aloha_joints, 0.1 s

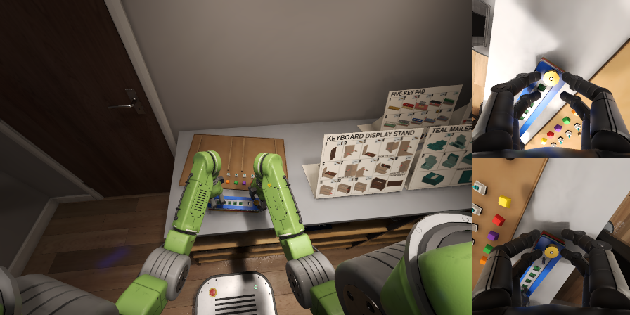R joints -10 -29 63 72 129 136 -65, 422 -139 56, 0 0 -100, -92 -39 0, 31, tips 18 -24 147, 18 24 146, -18 23 146, -18 -23 146. L joints -21 -11 48 71 126 140 -10, 451 54 52, -1 0 -100, 92 39 -1, 31, tips 18 24 147, 18 -23 146, -18 -25 147, -18 23 146. Torso joints 732. Base. Head -6 52. Camera 105 -7 772, 61 -6 -79, -10 -100 0
[-0.369, -0.190, 0.840, 1.243, 2.203, 2.440, -0.171, 0.25, 0.018, 0.024, 0.147, 0.018, -0.023, 0.146, -0.018, -0.025, 0.147, -0.018, 0.023, 0.146, -0.170, -0.499, 1.104, 1.261, 2.248, 2.379, -1.128, 0.25, 0.018, -0.024, 0.147, 0.018, 0.024, 0.146, -0.018, 0.023, 0.146, -0.018, -0.023, 0.146, 0.732, 0.000, 0.000, 0.000, -0.096, 0.909]

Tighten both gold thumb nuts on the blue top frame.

[-0.351, -0.134, 0.739, 1.308, 2.183, 2.465, 0.299, 0.25, 0.018, 0.024, 0.147, 0.018, -0.024, 0.147, -0.018, -0.024, 0.147, -0.018, 0.024, 0.146, -0.176, -0.497, 1.143, 1.194, 2.281, 2.332, -1.455, 0.25, 0.018, -0.024, 0.147, 0.018, 0.024, 0.146, -0.018, 0.024, 0.146, -0.018, -0.024, 0.146, 0.732, 0.000, 0.000, 0.000, -0.097, 0.908]
